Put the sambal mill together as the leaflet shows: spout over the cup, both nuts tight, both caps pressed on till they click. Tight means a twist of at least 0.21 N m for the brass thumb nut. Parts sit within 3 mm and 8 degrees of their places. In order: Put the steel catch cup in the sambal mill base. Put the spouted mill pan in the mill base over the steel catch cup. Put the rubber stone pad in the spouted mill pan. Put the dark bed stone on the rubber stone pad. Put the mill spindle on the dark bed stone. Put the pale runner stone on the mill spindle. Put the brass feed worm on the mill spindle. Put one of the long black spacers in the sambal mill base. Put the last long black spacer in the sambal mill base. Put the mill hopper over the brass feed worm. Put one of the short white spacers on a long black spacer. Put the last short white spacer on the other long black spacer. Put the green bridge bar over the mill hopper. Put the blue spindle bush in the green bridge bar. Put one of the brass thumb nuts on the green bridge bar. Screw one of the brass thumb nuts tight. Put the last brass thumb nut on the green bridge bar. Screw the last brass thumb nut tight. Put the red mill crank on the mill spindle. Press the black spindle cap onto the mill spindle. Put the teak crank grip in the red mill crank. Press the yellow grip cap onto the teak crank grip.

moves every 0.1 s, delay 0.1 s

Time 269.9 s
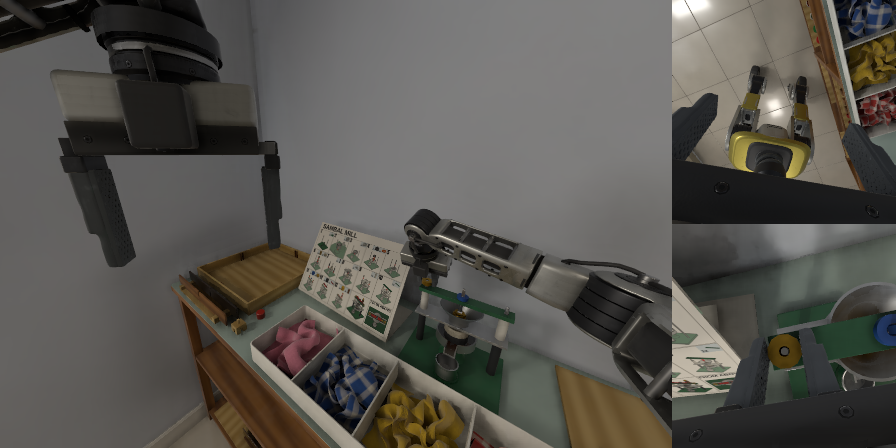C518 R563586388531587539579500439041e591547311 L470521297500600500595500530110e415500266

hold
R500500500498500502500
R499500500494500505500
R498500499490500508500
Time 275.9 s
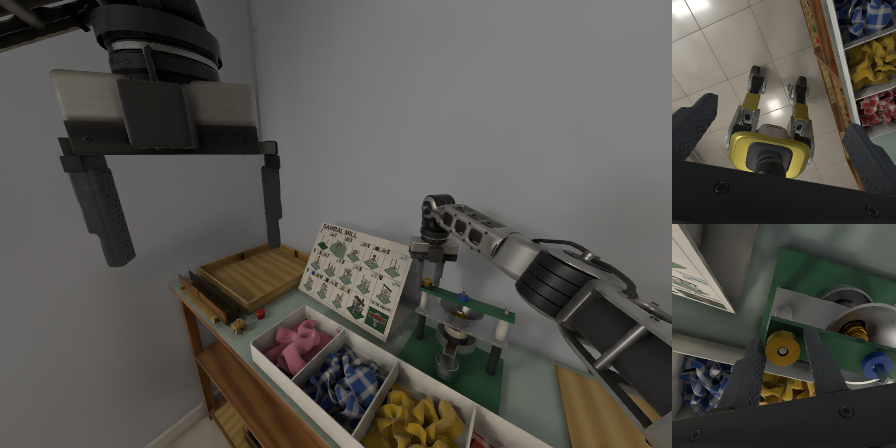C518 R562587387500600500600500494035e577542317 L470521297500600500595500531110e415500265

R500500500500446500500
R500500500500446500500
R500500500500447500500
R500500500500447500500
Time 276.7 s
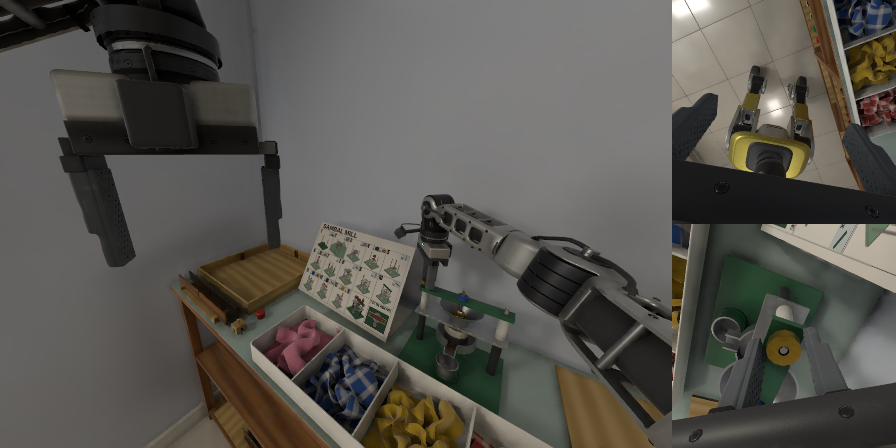C518 R562586387500600500497500600035e577541317 L470521297500600500595500530110e415500265

R500500500500446500500
R500500500500447500500
R500500500500447500500
R500500500500450500500
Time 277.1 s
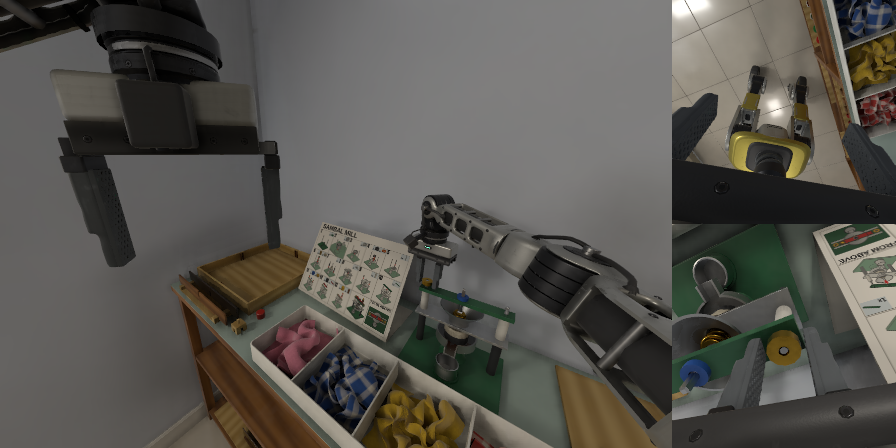C518 R562587387500600500425500566035e577541317 L470521297500600500595500531110e415500265

R500500500500469500500
R500499500500489500500
hold
R500500500500501500465
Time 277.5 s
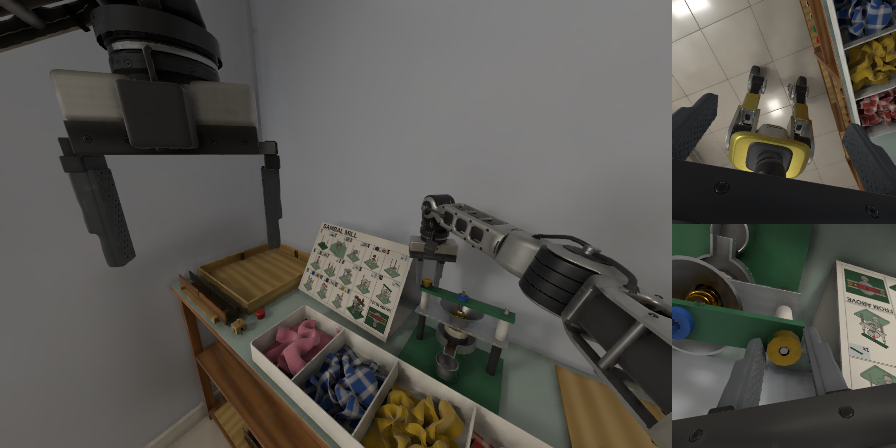C518 R562586387500600500403500523035e577540317 L470521297500600500595500531110e415500265

hold
hold
hold
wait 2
R500501500500507500500
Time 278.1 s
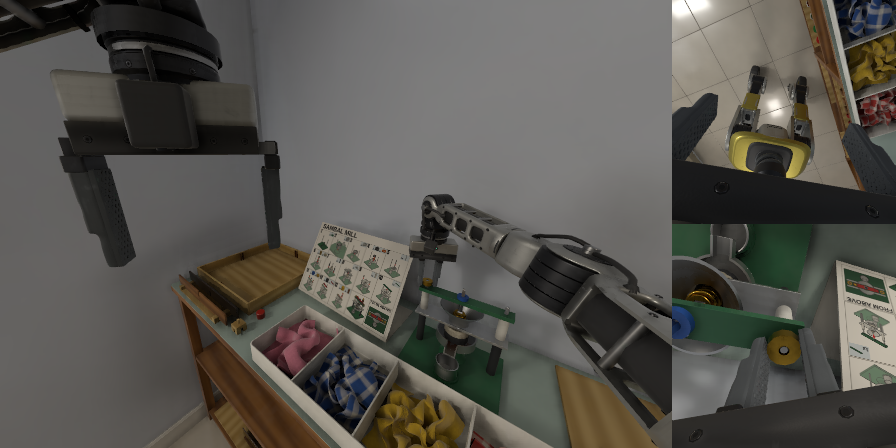C518 R562586387500600500403500524027e577540317 L470521297500600500595500531110e415500265

R500501500500518500500
R500502500500533500500
R500502500500546500500
R501502500500552500500
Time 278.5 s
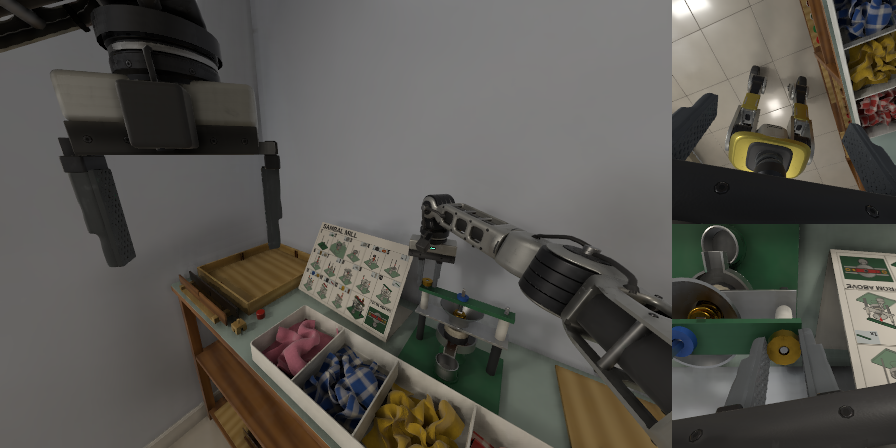C518 R562586387500600500413500550027e577541317 L470521297500600500595500531110e415500266

R501501500500554500500
R501501500500554500500
R500501500500554500500
R501501500500554500500
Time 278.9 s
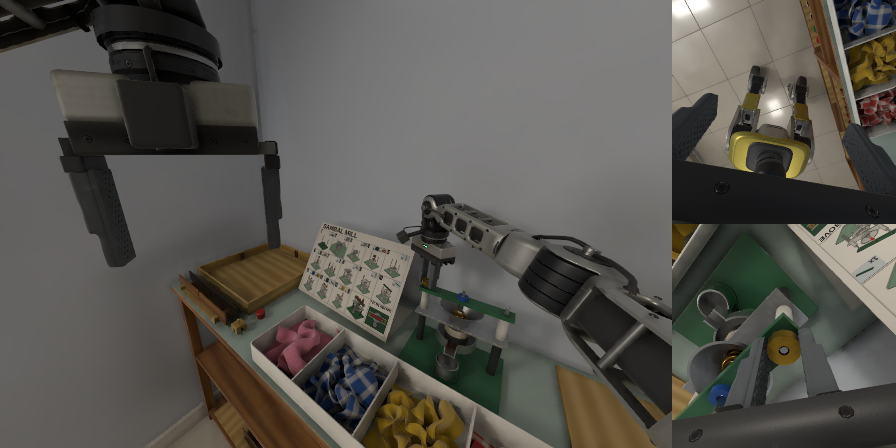C518 R562586387500600500476500597027e577541317 L470521297500600500595500530110e415500265

R501501500500554500500
R501501500500554500500
R501501500500554500500
R501501500500553500500
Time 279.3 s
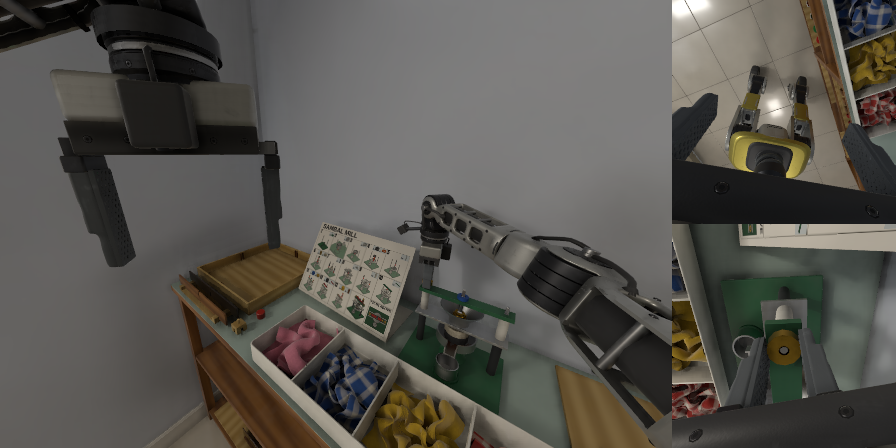C518 R562586387500600500555500583027e577541317 L470521297500600500595500531110e415500265

R500501500500553500500
R500501500500554500500
R500501500500554500500
R500501500500554500500
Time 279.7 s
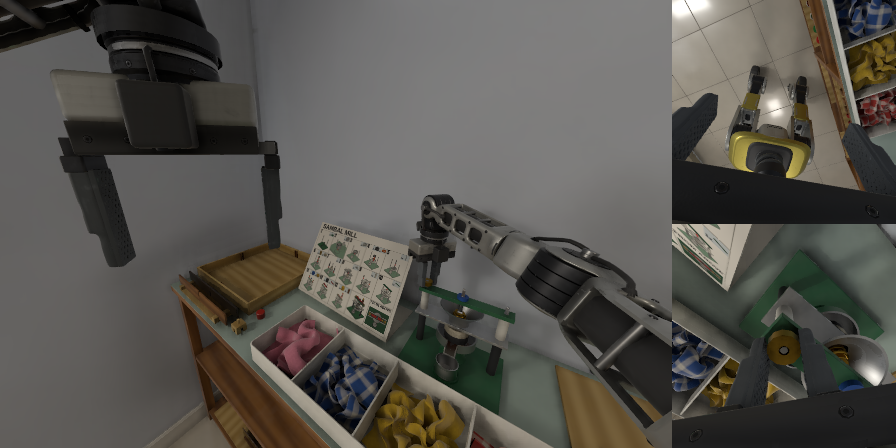C518 R562586387500600500599500516027e577542317 L470521297500600500595500531110e415500265

R500501500500554500500
R500501500500553500500
R500501500500553500500
R500501500500554500500
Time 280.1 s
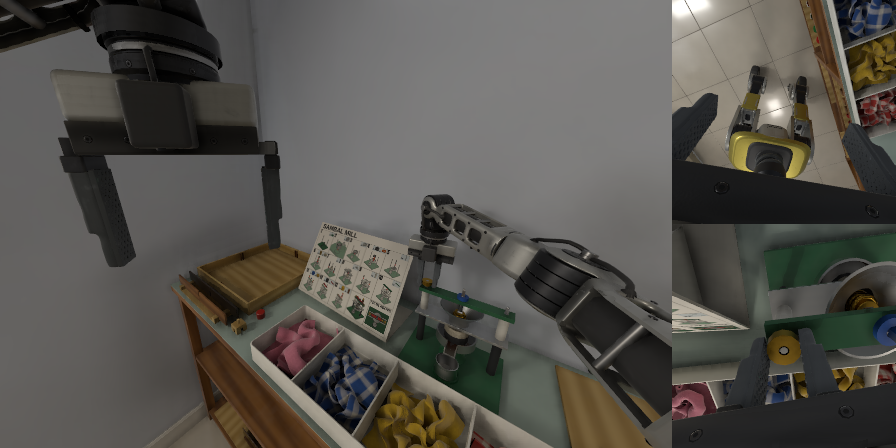C518 R562586387500600500579500439027e577542317 L470521297500600500595500530110e415500265

R500501500500554500500
R500501500500553500500
R500501500500553500500
R500501500500554500500
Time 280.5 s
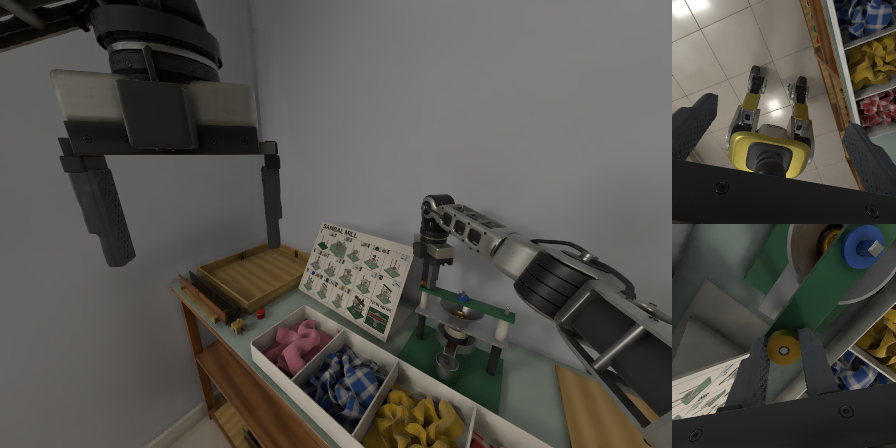C518 R562587387500600500509500400027e577543317 L470521297500600500595500530110e415500265

R500500500500554500500
R500500500500553500500
R500500500500550500514
R500500500500531500508e498504501
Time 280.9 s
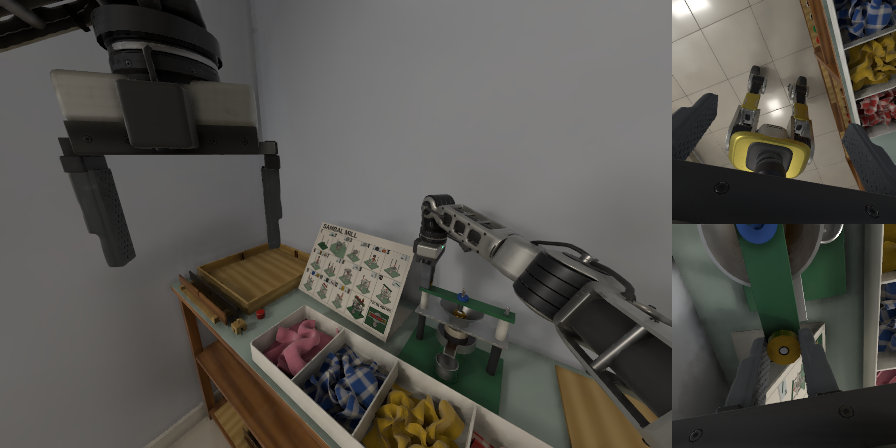C518 R562587387500600500433500425027e577543317 L470521297500600500595500531110e415500265

R500500500500511500500
hold
hold
hold
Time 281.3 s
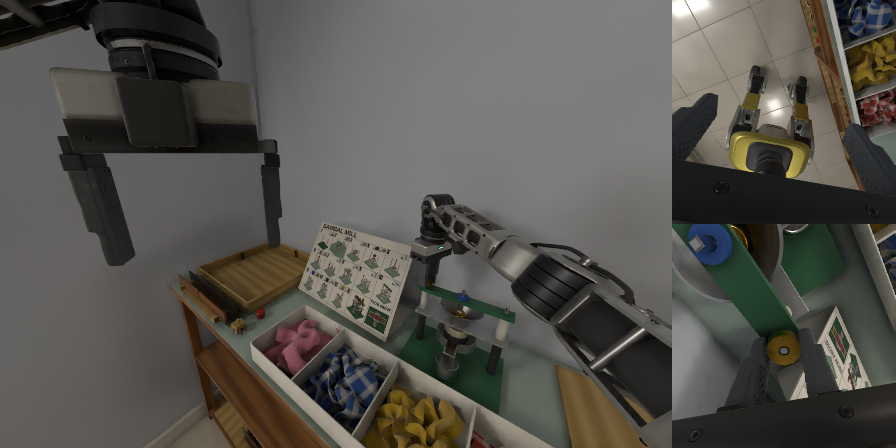C518 R562586387500600500415500447027e576544317 L470521297500600500595500530110e415500265

hold
hold
R500500500500478500500
R500500500500456500500
R501500500500449500500
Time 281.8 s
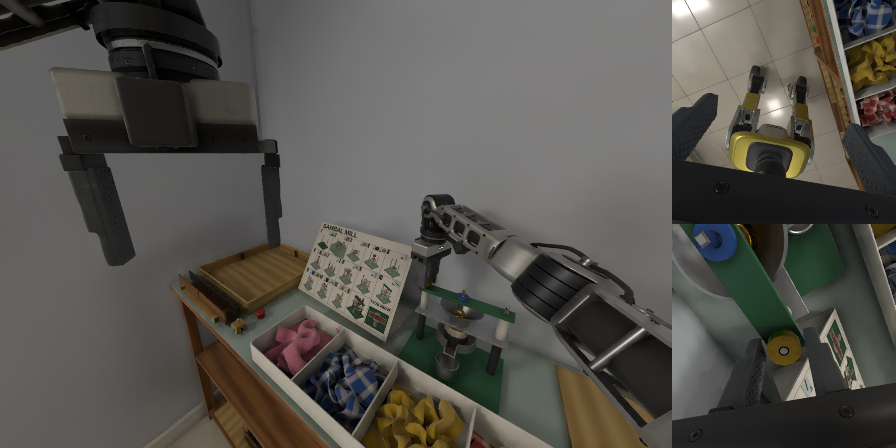C518 R562586387500600500423500436035e576544317 L470521297500600500595500530110e415500265

R500500500500449500500
R500500500500449500500
R500500501500449500500
R500500501500449500500
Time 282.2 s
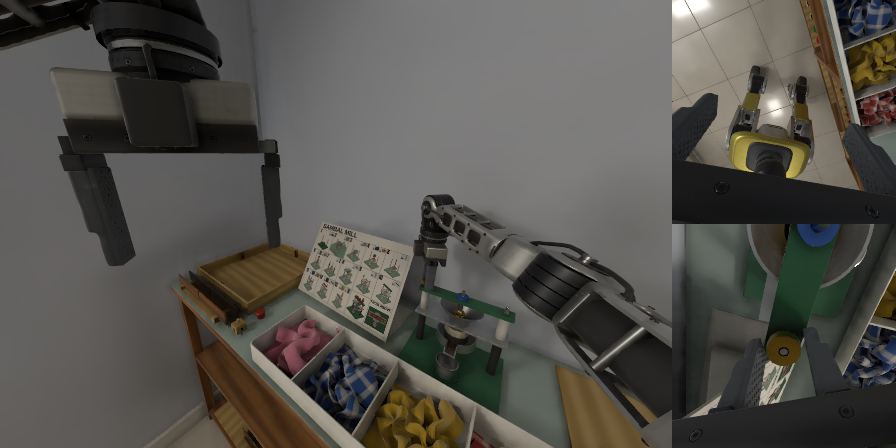C518 R562586387500600500491500400035e576543317 L470521297500600500595500530110e415500265

R499500500500448500500
R500500500500448500500
R501500500500449500500
R500500500500449500500
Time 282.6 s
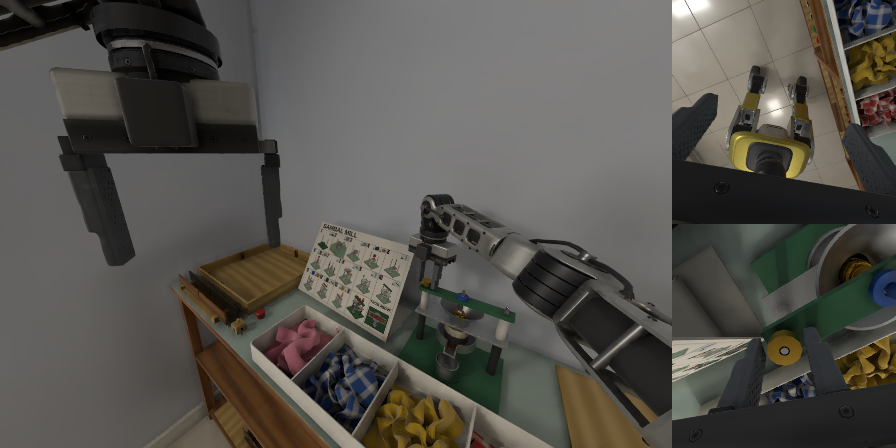C518 R562586387500600500564500423035e576542317 L470521297500600500595500530110e415500265

R499500500500449500500
R500500500500449500500
R501500500500449500500
R500500500500449501500
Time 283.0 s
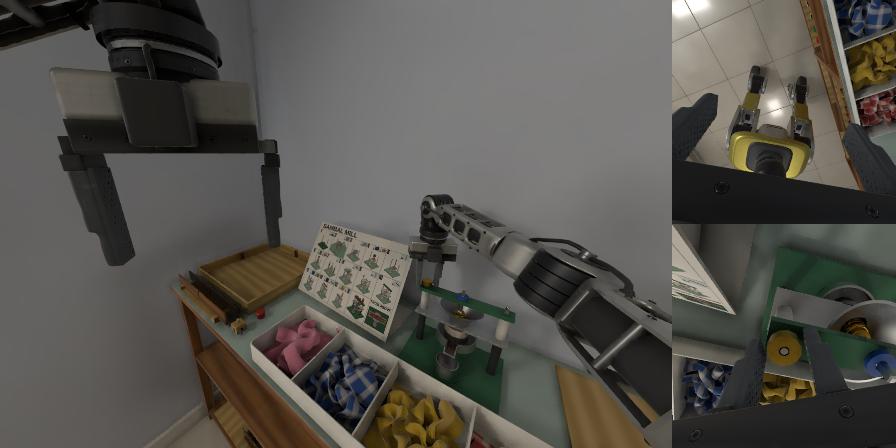C518 R562587387500600500600500491035e576542317 L470521297500600500595500531110e415500265

R500500500500449501500
R500500500500449500500
R500500500500449500500
R500500500500449500500
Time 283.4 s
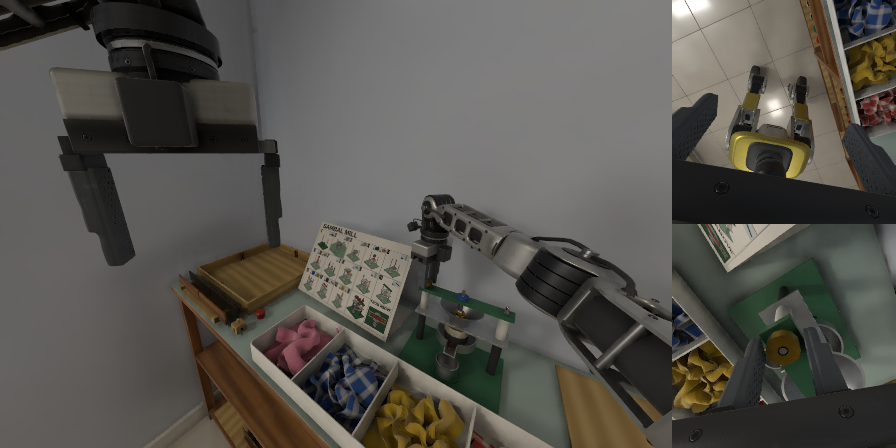C518 R562587387500600500577500564035e577541317 L470521297500600500595500531110e415500265

R500500500500449500500
R500500500500449500500
R500500500500449500500
R500500500500449500500
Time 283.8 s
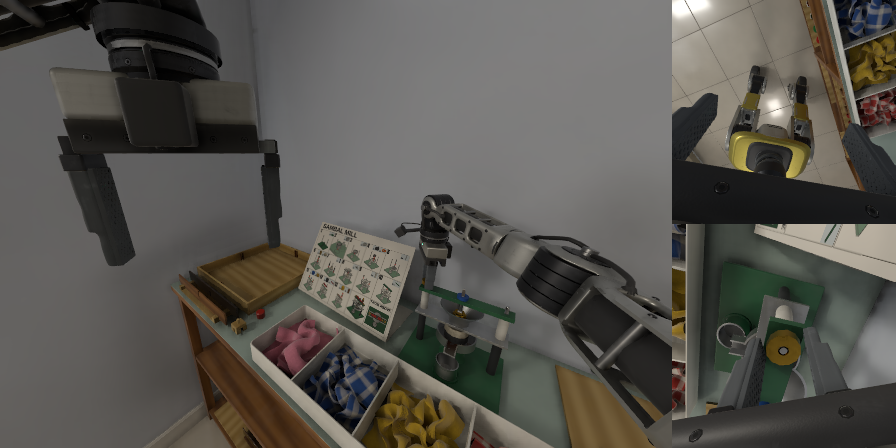C518 R562587387500600500509500600035e577541317 L470521297500600500595500531110e415500265

R500500500500449500500
R500500500500448500500
R500500500500448500500
R500500500500449500500
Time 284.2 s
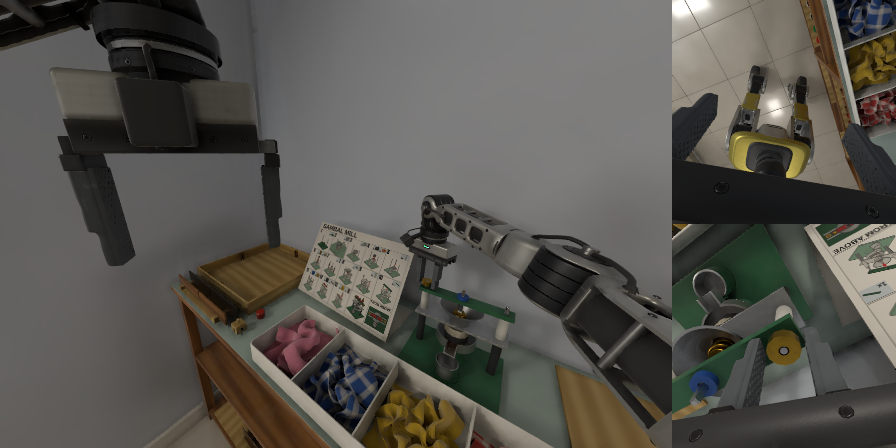C518 R562587387500600500436500577035e577541317 L470521297500600500595500531110e415500265

R500500500500453500500
R500499500500471500500
R500499500500490500500
R500500500
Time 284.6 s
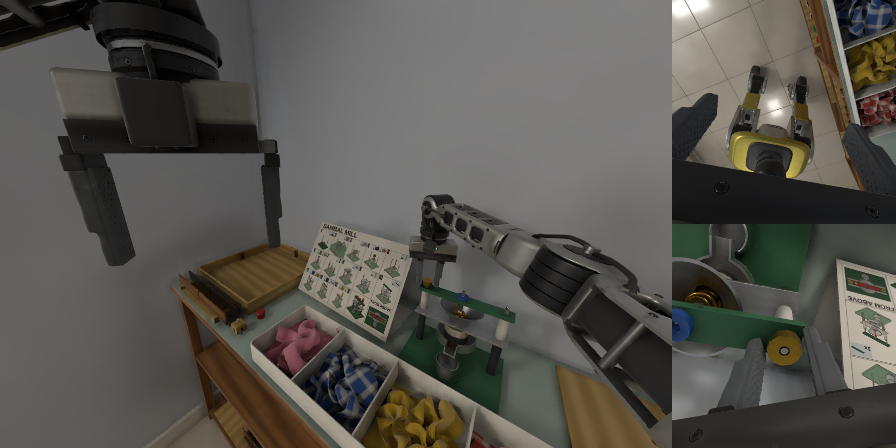C518 R562586387500600500403500523035e578540317 L470521297500600500595500531110e415500265

R500501500500500500465
hold
hold
hold
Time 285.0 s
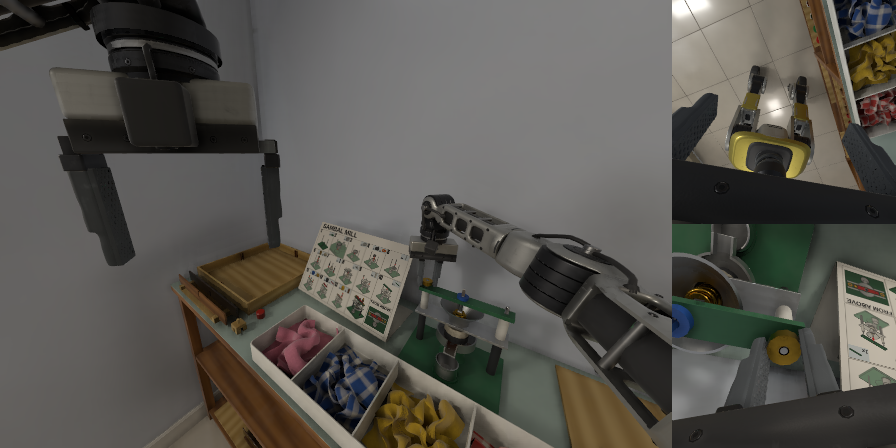C518 R562586387500600500402500522027e578540317 L470521297500600500595500530110e415500265

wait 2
R500500500500508500500
R500501500500518500500
R500501500500533500500
R500501500500547500500
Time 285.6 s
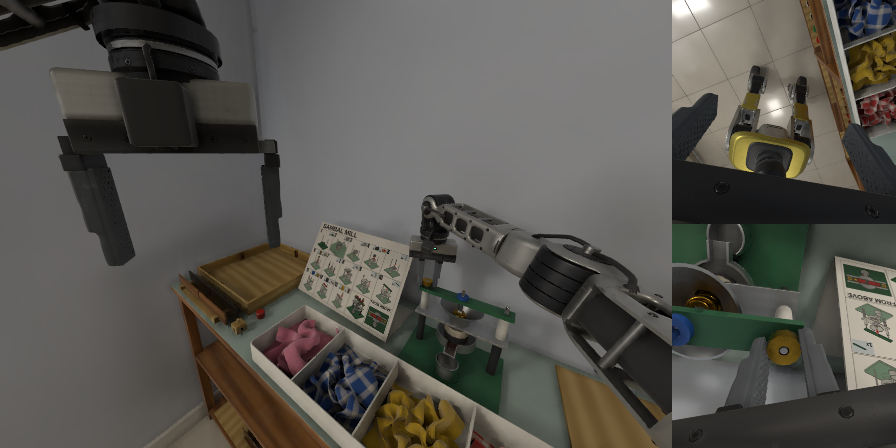C518 R562586387500600500406500534027e578540317 L470521297500600500595500530110e415500265

R500501500500553500500
R500501500500554500500
R500501500500554500500
R500501500500554500500
